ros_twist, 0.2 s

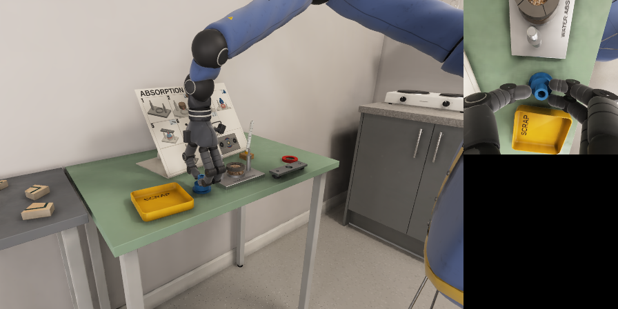R 700 162 31, 0 0 -100, -98 17 0, 28, tips 0 -27 158, 15 23 160, -15 24 160. Base. Camera 169 646 359, 62 -71 -33, -75 -66 1

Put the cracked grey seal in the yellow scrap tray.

twist: {linear: {x: 0.000, y: 0.000, z: 0.000}, angular: {x: 0.00, y: 0.00, z: 0.00}}
gripper: {position: 0.031}
thumb: {thumb_x: 0.000, thumb_y: 0.000, thumb_z: 0.000}
index: {index_x: 0.000, index_y: 0.000, index_z: 0.000}
middle: {middle_x: 0.000, middle_y: 0.000, middle_z: 0.000}
cmd_vel: {linear: {x: 0.000, y: 0.000}, angular: {z: 0.00}}
